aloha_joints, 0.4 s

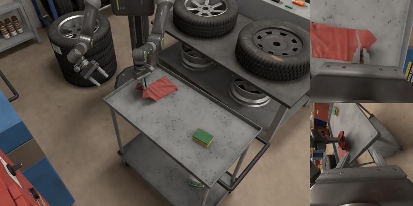R joints 34 16 80 62 -84 5, 640 -140 888, 29 73 -62, 26 -68 -68, 70. L joints 50 -5 67 -9 -104 55, 670 120 872, 22 12 -97, 67 -74 6, 8. Torso joints 687. Camera 1772 280 2001, -65 -6 -76, -6 100 -3
[0.869, -0.092, 1.172, -0.152, -1.817, 0.956, 0.07, 0.591, 0.281, 1.401, 1.075, -1.473, 0.094, 0.64, 0.687]

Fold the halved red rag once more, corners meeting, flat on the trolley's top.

[0.749, -0.020, 1.474, -0.032, -1.893, 0.919, 0.06, 0.591, 0.281, 1.400, 1.074, -1.473, 0.094, 0.64, 0.687]
